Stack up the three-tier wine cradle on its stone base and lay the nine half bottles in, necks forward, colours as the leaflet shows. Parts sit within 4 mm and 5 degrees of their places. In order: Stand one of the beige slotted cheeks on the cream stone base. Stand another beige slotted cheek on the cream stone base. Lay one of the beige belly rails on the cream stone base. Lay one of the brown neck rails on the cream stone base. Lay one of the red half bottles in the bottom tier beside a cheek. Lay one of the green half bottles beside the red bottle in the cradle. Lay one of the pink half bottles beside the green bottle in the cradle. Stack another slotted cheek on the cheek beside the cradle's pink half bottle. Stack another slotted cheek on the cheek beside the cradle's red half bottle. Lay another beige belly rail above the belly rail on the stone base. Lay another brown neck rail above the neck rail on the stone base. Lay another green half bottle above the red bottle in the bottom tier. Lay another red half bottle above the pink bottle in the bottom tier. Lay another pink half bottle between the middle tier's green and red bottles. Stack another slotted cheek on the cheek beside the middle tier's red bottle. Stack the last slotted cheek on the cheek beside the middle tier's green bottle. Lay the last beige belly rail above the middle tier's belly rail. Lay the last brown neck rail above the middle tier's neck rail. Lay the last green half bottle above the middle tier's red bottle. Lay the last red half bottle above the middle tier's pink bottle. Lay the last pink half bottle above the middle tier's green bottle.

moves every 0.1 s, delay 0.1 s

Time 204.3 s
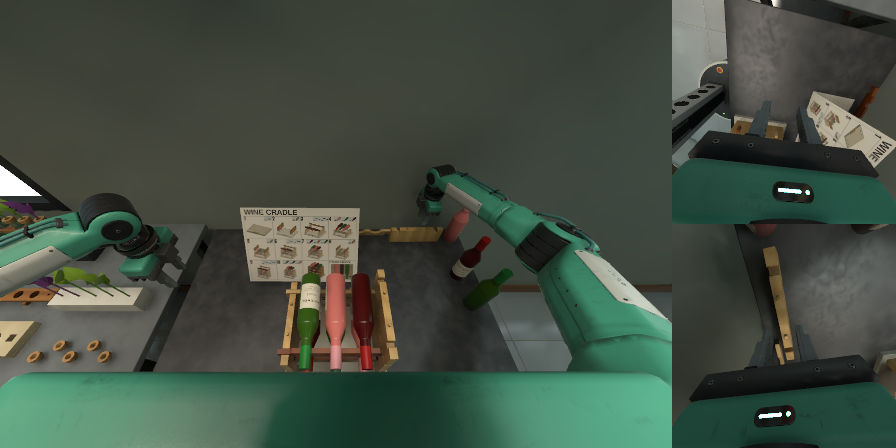C549 R583670399500600500502500400034e607595310 L396629313500600500498500600038e336571241 E500549

R500531501
R499541501
R499542500
R500534499
R501523498
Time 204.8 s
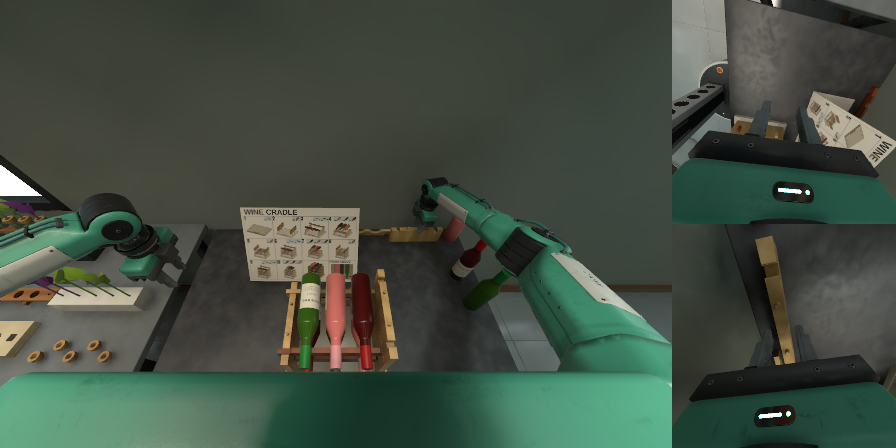C549 R582688399500600500502500400034e596602312 L396629313500600500498500600038e336571241 E500549

R501512498
R501505498
R500501499
hold
hold
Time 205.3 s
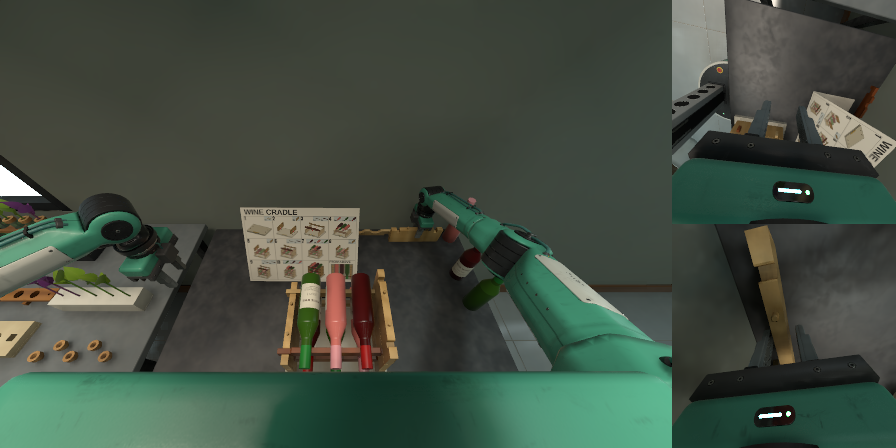C549 R583693399500600500502500400034e593604313 L396629313500600500498500600038e336571242 E500549

R501499498500501500466
R501499498 L501499499
hold
hold
hold
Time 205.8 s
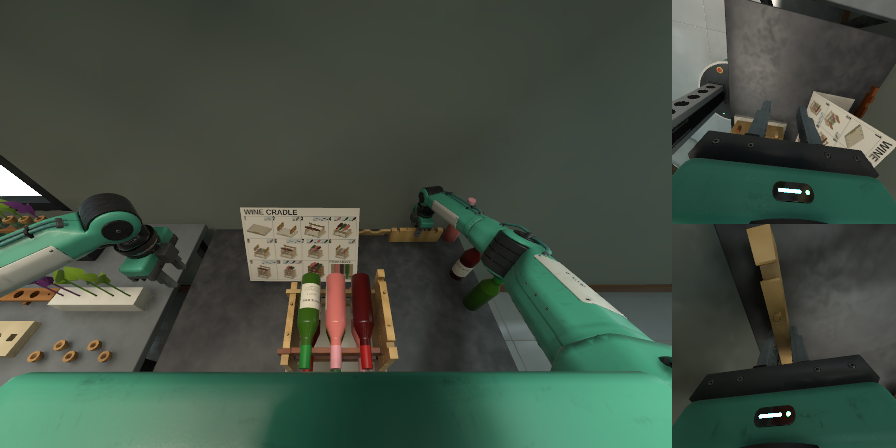C549 R583693399500600500501500400018e593604313 L396629313500600500498500600038e336571242 E500549

hold
R500485499
R500472498
R500466498
R499470496e516488499
R499481497e508491501
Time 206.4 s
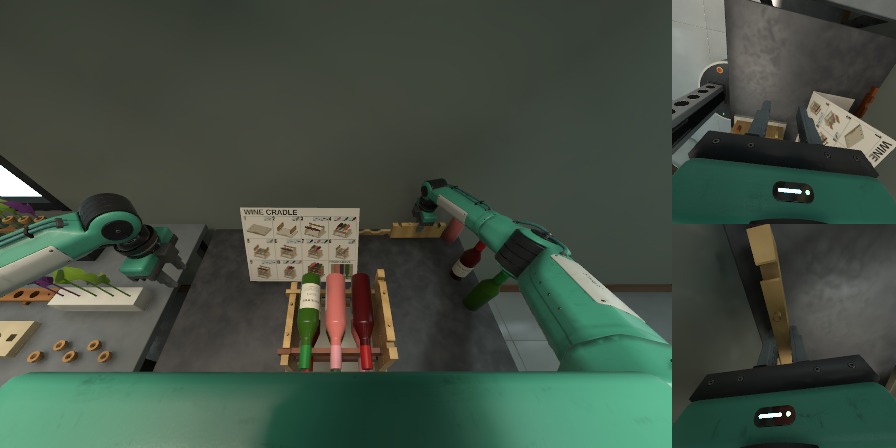C549 R582682399500600501501501400018e602600311 L396628313500600500498500600038e336571242 E500549

R500492499
hold
hold
R499487497
R498473496
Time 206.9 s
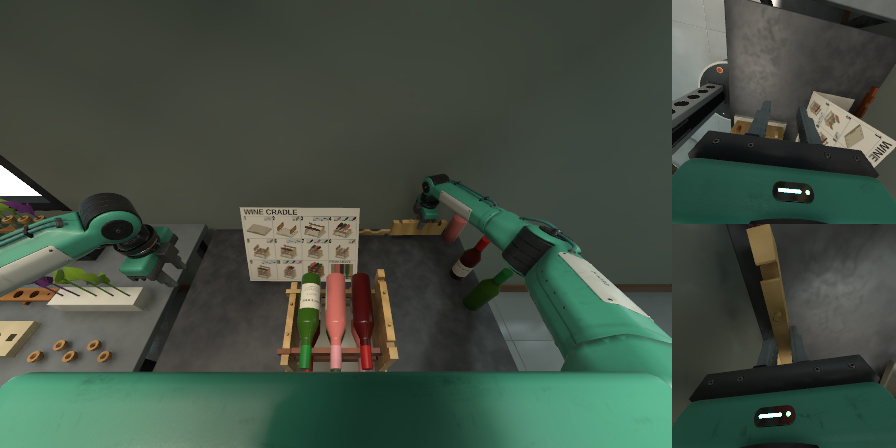C549 R582679398500600500501500400018e603598311 L396628313500600500498500600038e336571241 E500549

R494458495
R489451493
R482446489
R475448485500499500500e513482499
R468453480500498500500
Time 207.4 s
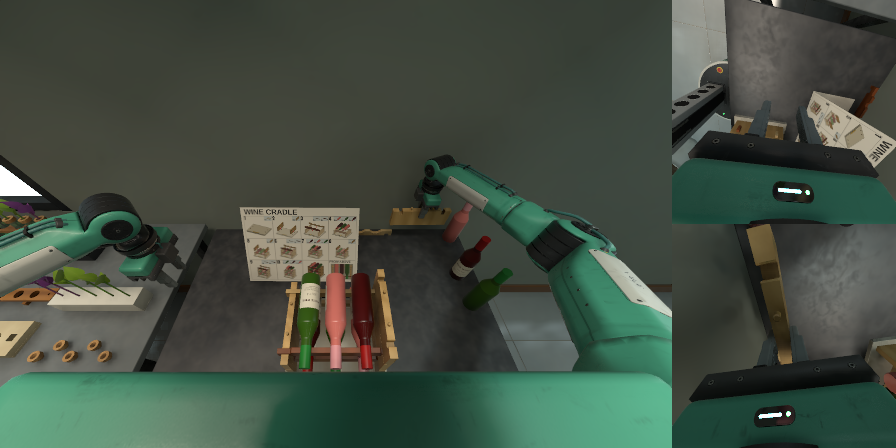C549 R574655394500600501502501400018e613590309 L396628313500600500498500600038e336571242 E500549

R464458476500496500500
R459465473499492501500
R456470473499488501500
R452477472499484500500
R450481471500482500500
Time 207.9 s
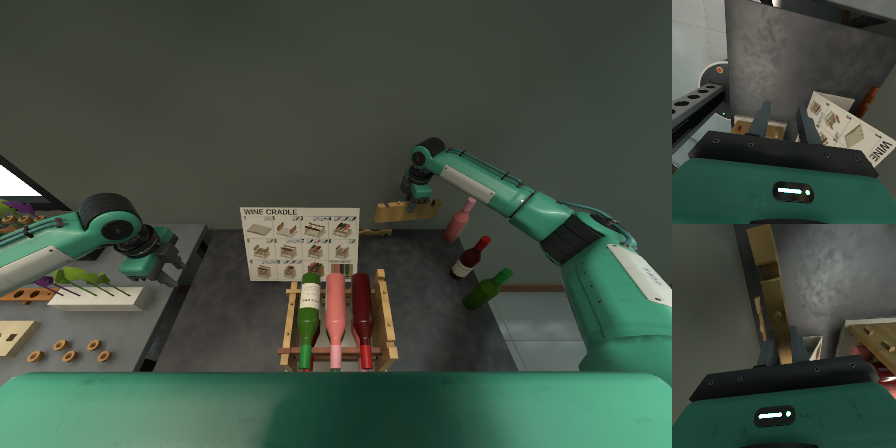C549 R553638382500600501518501402018e614587310 L396628313500600500498500600038e336571242 E500549

R449486470500481500500e485498511
R450490469499481500500e483498511
R450492467499480500500
R450492466500480501500
R451492466500481501500
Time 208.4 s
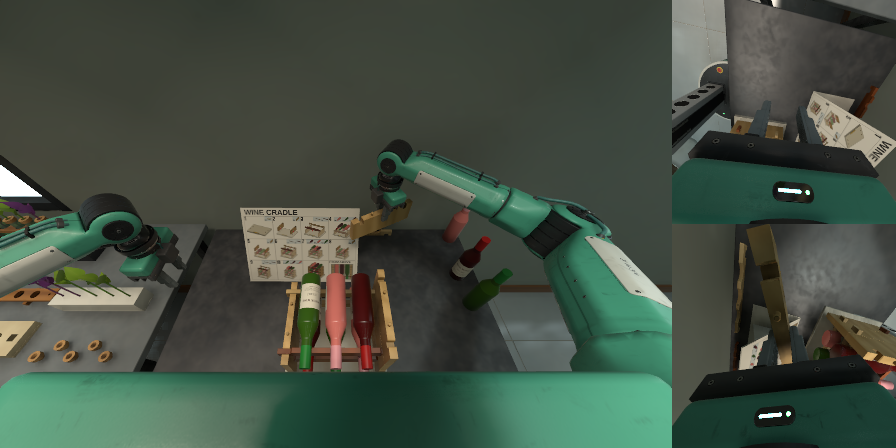C549 R527633366500600501551501414018e605587315 L396629313500600500498500600038e336571242 E500549

R453492466500481500500
R455492464499481500500
R455492463499481500500
R457492462500481500500
R459492461500481500500
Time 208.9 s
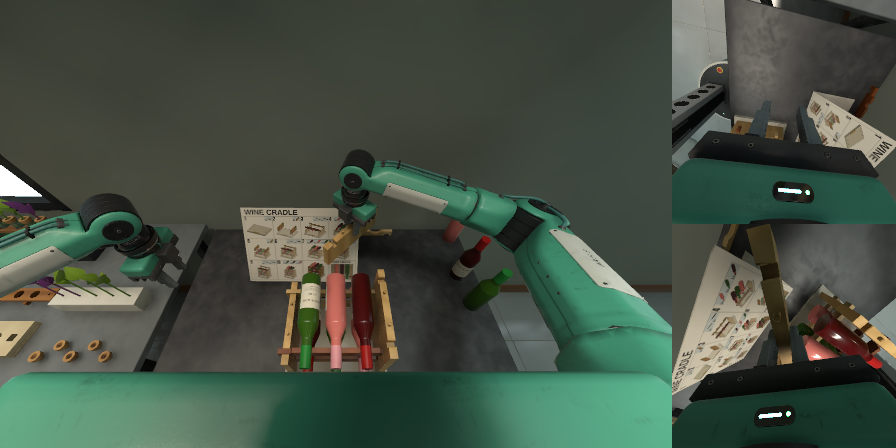C549 R503629347500600501577500436018e591588321 L397629313500600500498500600038e336571242 E500549

R460493458500481500500
R460492456500481501500e468495511
R462492455500481501500e468483513
R464492454500481500500e466483512
R467494452500481500500e464492508
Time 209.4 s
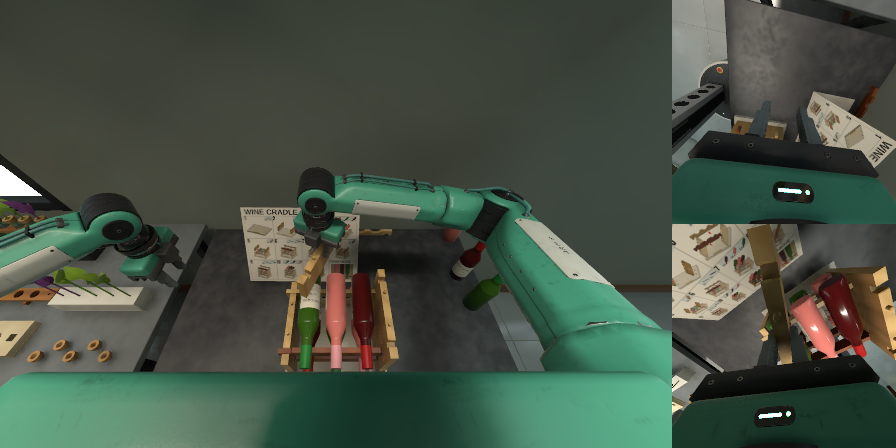C549 R483626325500600501594500466018e575584327 L397629313500600500498500600038e336571242 E500549

R469497451499481500500
R470504452499482500500
R471513453500483500500
R476526461500487501500
R482535471500491501500
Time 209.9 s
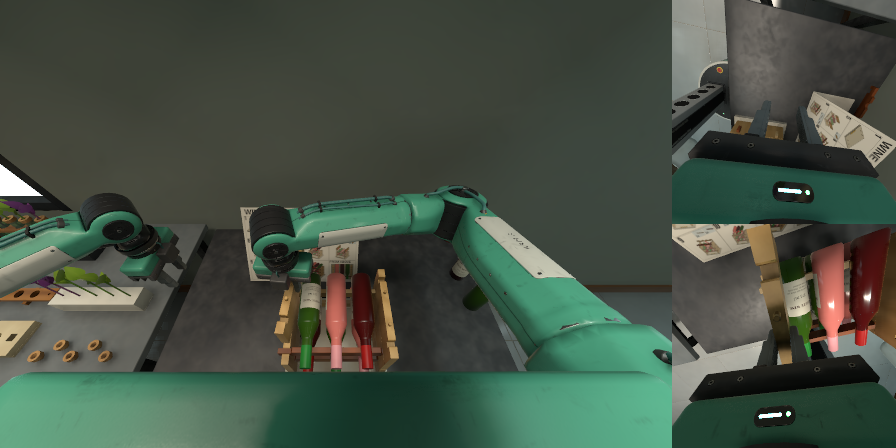C549 R467631302500600501600500496018e556587327 L397629313500600500498500600038e337572242 E500549

R491535484500495500500
R498527493500498500500
R502515497
hold
hold
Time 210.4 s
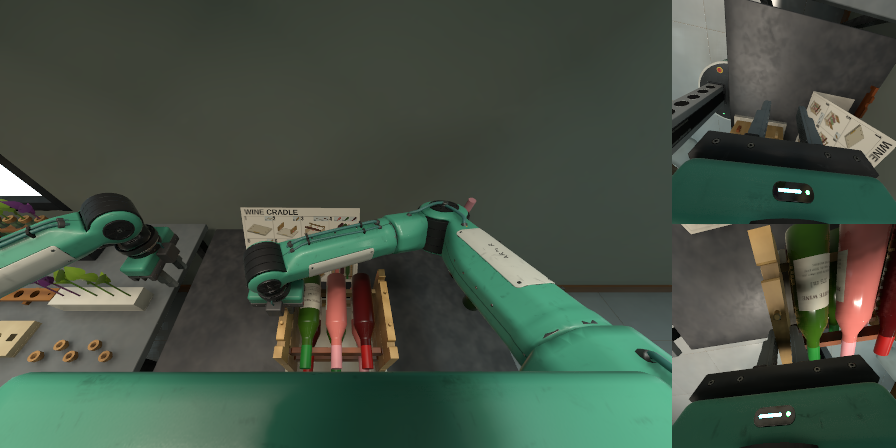C549 R465643297500600500600500501018e553593324 L397629313500600500498500600038e336572242 E500549

hold
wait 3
R502499500
hold
hold
hold
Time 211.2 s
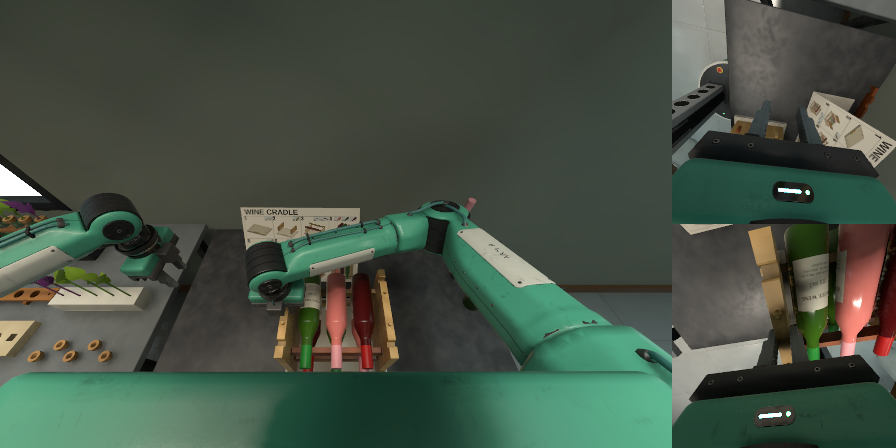C549 R465643298500600500600500501017e554593325 L397629313500600500498500600038e336572242 E500549

R499500499
R498502499
R499504499
R501505499
R502506499
R501508499
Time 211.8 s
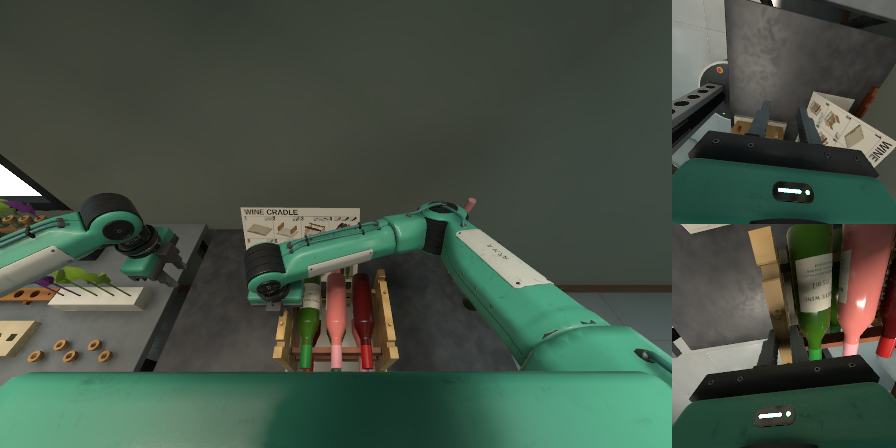C549 R464645298500600500600500501017e553594324 L397629313500600500498500600038e337572242 E500549

R500506499
R500503499
hold
hold
R501502499500500501514
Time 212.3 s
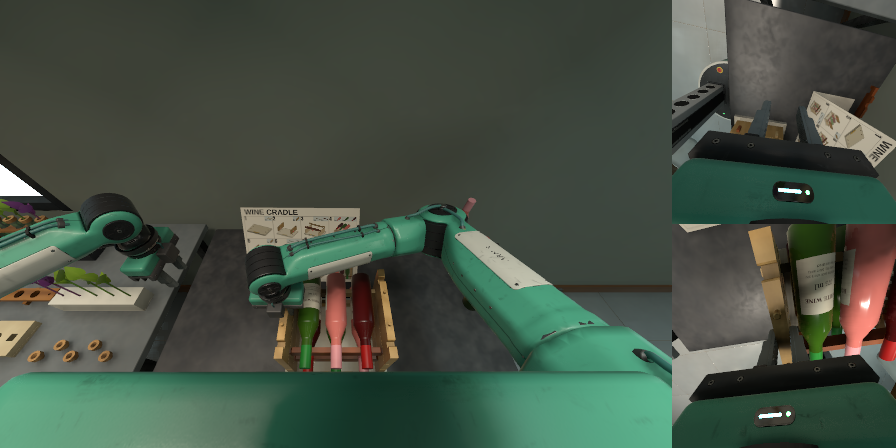C549 R464647298500600500600500501017e553595324 L397629313500600500498500600038e336572242 E500549

R501502499501500501511
hold
R501500498500500500500
R501493498
R502481498
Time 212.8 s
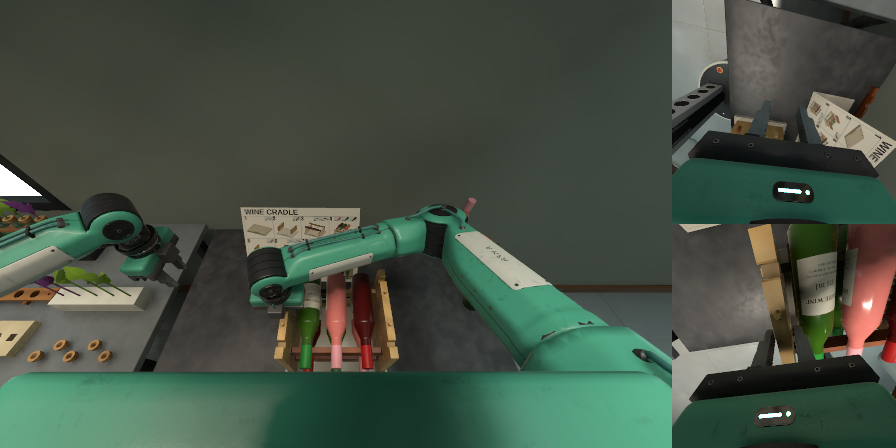C549 R464647298500600500600500501028e553595324 L397629313500600500498500600038e337572242 E500549

R505467502500501500500
R509459508500503501500
R517461518500506501509
R528471530500510502500
R535485539500514503500
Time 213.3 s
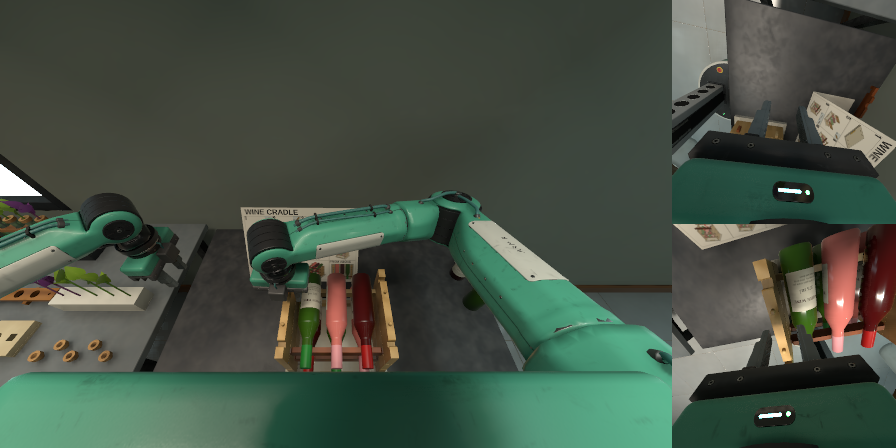C549 R471630305498600500600502493037e562587327 L397629313500600500498500600038e337572242 E500549

R538496544501518504500
R538505544501519503500
R537511543501519503500
R536515542502519504500
R538515542502519504500
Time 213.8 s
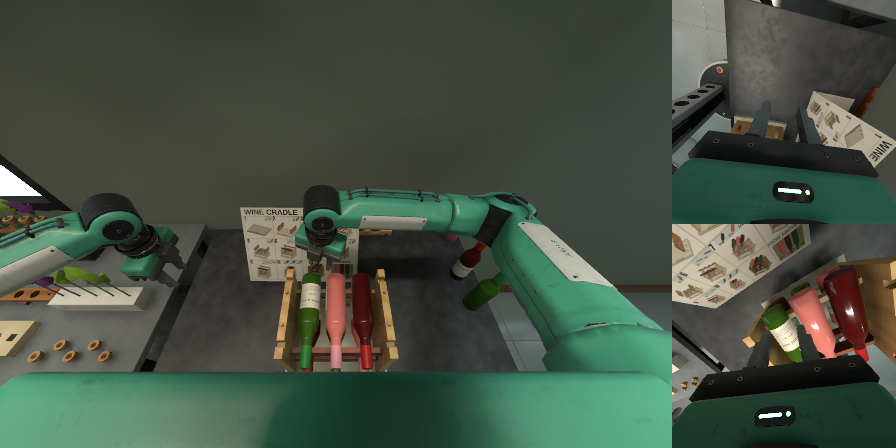C549 R489633328492600503591509461037e586588323 L397629313500600500498500600038e336571242 E500549

R540515542502519503500
R540514543502520503500
R538512543503519503500
R538512543503519503500
R540511543504519503500
